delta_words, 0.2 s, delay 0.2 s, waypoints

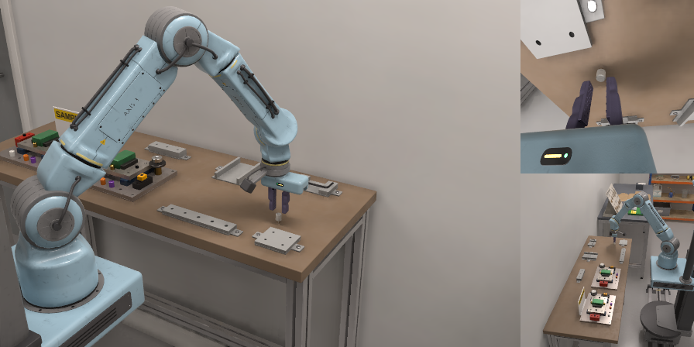R 32 696 1272, 0 100 0, -87 0 50, 22. Base. Camera 743, 0 43 90, 100 0 0

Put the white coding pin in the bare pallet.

R right 2 down 13 B500500500
